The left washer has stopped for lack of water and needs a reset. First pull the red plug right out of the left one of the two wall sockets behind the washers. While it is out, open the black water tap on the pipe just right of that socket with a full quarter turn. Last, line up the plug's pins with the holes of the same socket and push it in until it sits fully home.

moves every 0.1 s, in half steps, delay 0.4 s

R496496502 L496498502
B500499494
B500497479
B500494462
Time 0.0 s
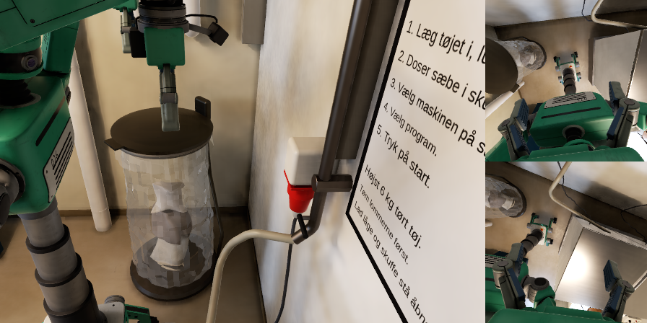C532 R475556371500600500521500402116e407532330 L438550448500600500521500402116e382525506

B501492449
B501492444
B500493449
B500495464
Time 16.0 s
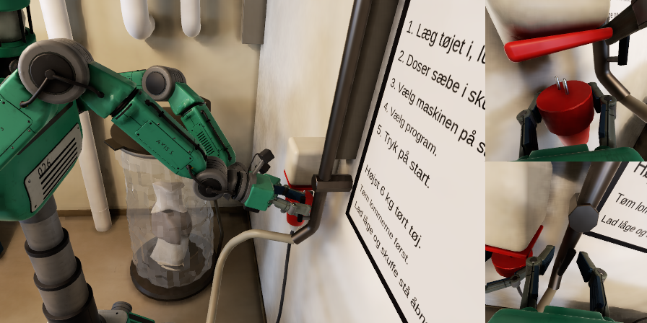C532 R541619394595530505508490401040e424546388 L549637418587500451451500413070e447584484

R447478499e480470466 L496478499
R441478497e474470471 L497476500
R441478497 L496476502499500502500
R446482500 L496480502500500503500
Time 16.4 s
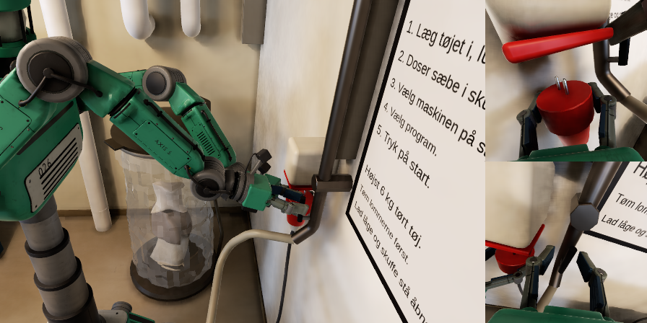C532 R539618395595530506509489401040e423544387 L549637418587500451451500413070e447584484

R457482501 L496482502
R469486502 L496488502
R482492502 L496492502
R492496501 L499494502
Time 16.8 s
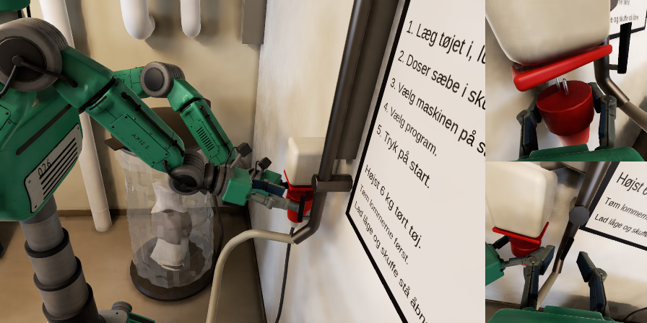C532 R527615394595530506509490401040e416537381 L549634417587501451451500413070e446581484

hold
hold
hold
L493490503
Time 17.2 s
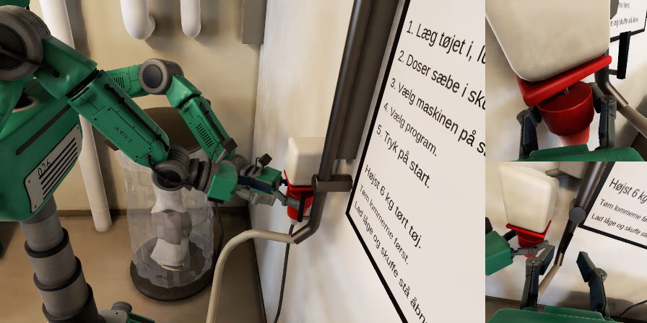C532 R521612394595530506509490401040e411533381 L549631417587502451451500413070e445579484

L495488504
L495486504
L496486502
L496484502
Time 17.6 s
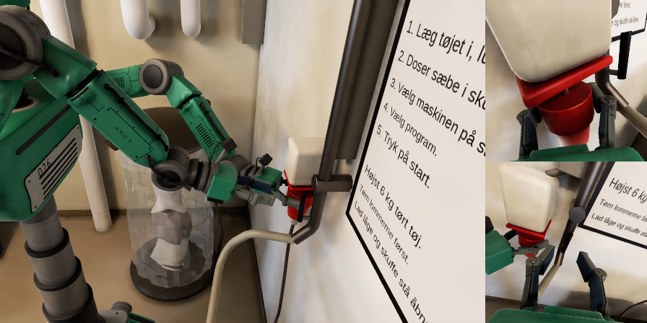C532 R521612394595530506509490401040e411533381 L549631417587502451451500413070e445580484

L499482502
L498480503
L497480500
L497482500
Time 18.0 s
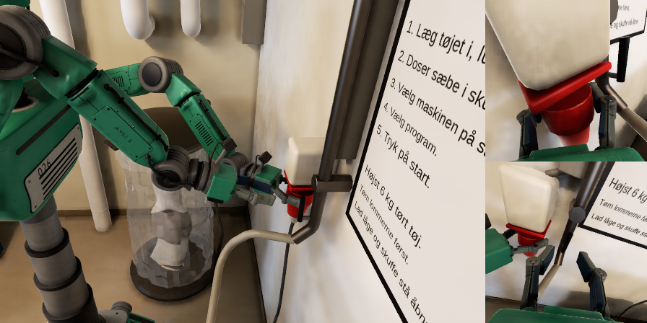C532 R521612394595530506509490401040e411533381 L548630417587502451451500413070e445578485

L497482500
L497480500
L497480500
L497476500
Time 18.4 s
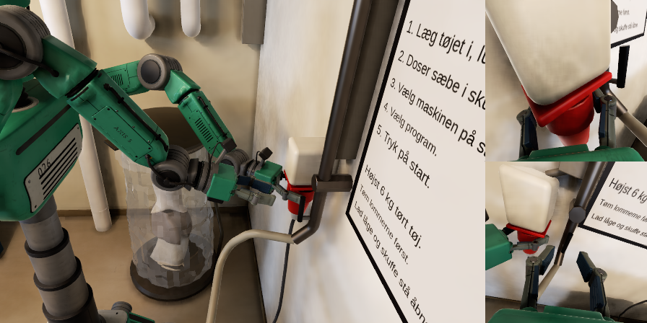C532 R521612394595530506509490401040e411533381 L549627418587502451451500413070e444576485

R494494501500500500500 L497474500
hold
L497472500
hold
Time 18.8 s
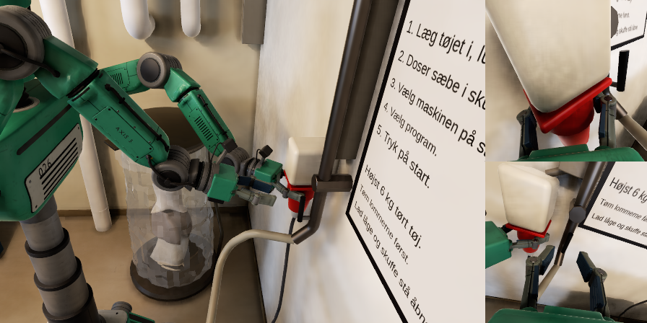C532 R521613394595530506509490401040e411533381 L549625418587502451451500413070e444575485

hold
L497478500
L497486500
L497492500
R494496501 L497498500
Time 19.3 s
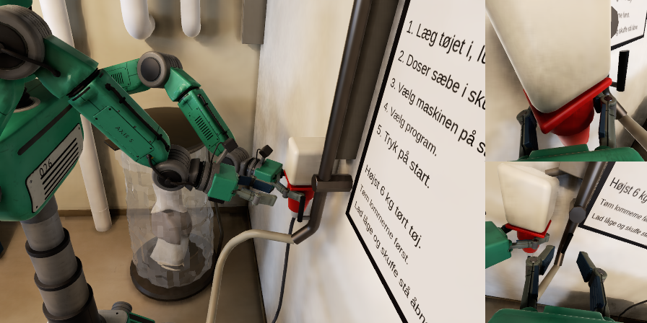C532 R521612394595530506509490401040e411533381 L549625418587502451451500413070e443574485

hold
hold
hold
hold
hold
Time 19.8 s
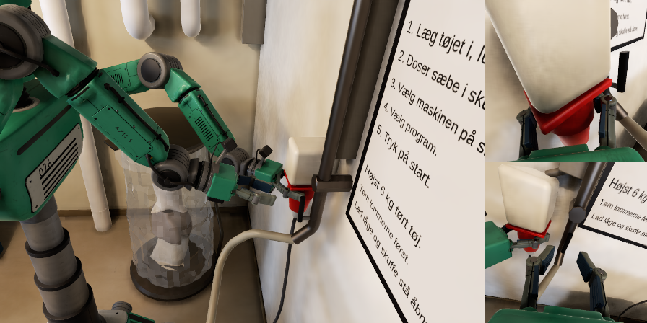C532 R521612394595530506509490401040e411533381 L549625417587500451451500413070e444575485

L496502502
L494504501
hold
hold
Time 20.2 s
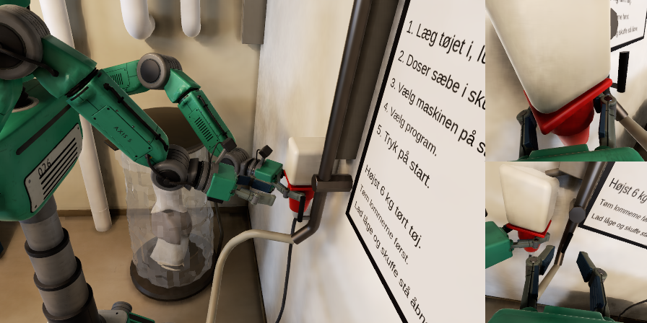C532 R521612394595530506509490401040e411533381 L549625417587500451451500413070e444576485

hold
hold
L497496500500500500500
hold
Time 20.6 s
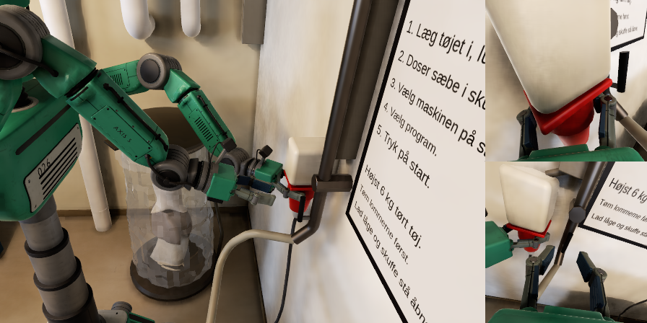C532 R521612394595530506509490401040e411533381 L549625417587500451451500413070e444576485

hold
hold
L496496502500500500522
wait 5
L495498504
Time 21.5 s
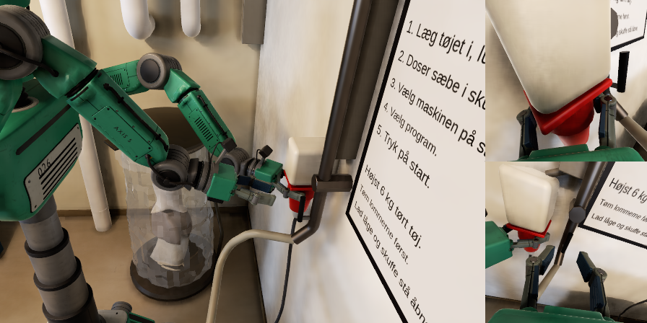C532 R521612394595530506509490401040e411533381 L549625417587500451451500413071e444576485

L481502509500500503500
L466502517502500504500
L447498529
L433496538
L428496542
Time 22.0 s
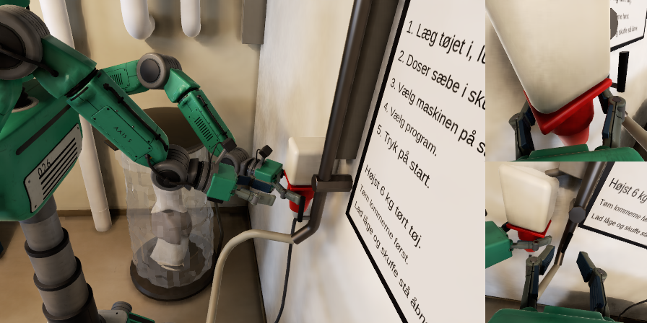C532 R521612394595530506509490401040e411533381 L549625418587501451451500413092e444576485

L428496542
L432494540
L441494534
L458496524
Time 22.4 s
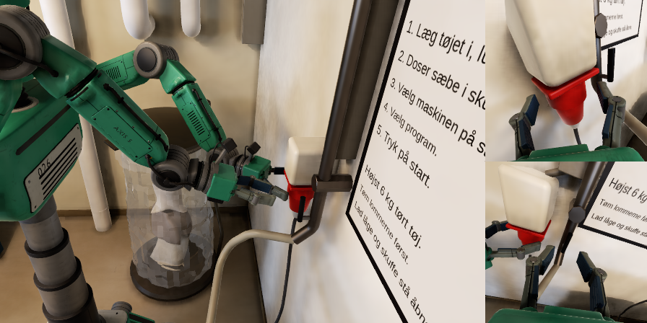C532 R521612394595530506509490401040e411533381 L539626423587503451451500413092e441567489

L475498514
L488498506
hold
L497496500
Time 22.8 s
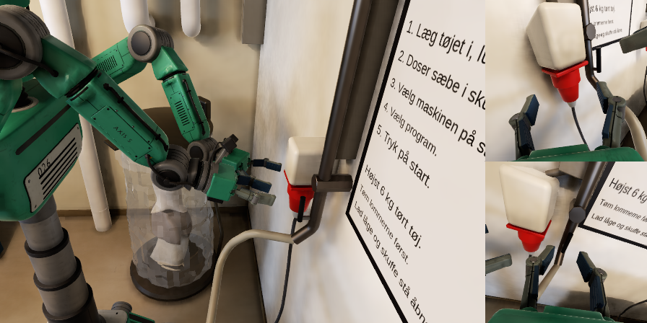C532 R521612394595530506509490401040e411533381 L525625430587503451451500413092e437558494

hold
hold
hold
L499496502
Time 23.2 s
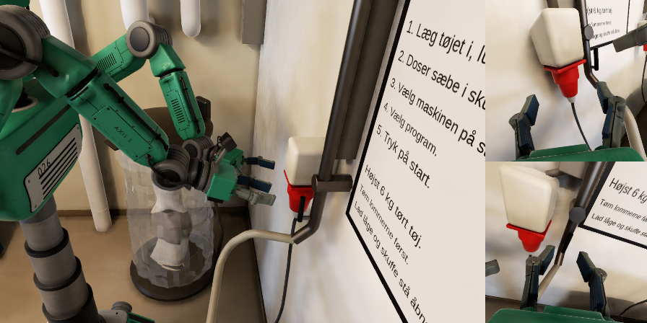C532 R521612394595530506509490401040e411533381 L522625432587503451451500413092e436557495

L500494500
hold
hold
hold
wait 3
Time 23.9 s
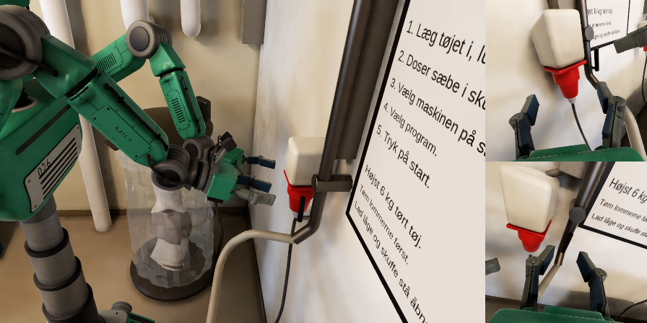C532 R521612394595530506509490401040e411533381 L523625432587503451451500413092e436557495

hold
hold
hold
hold
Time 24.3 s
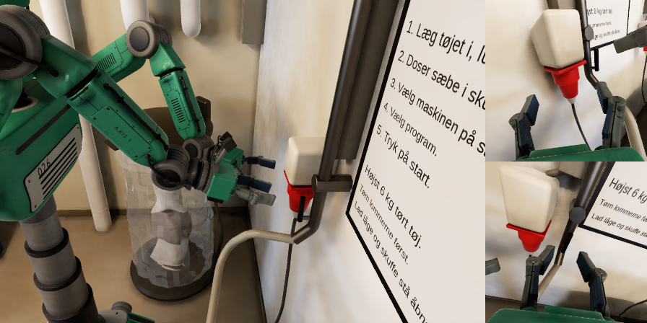C532 R521612394595530506509490401040e411533381 L523625432587503451451500413092e436557495

hold
hold
hold
hold
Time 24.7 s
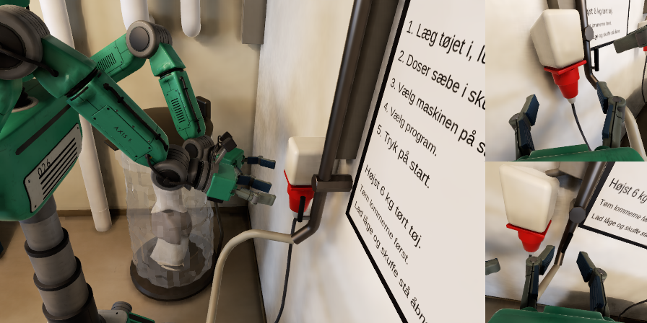C532 R521612394595530506509490401040e411533381 L523625432587503451451500413092e436557495

done
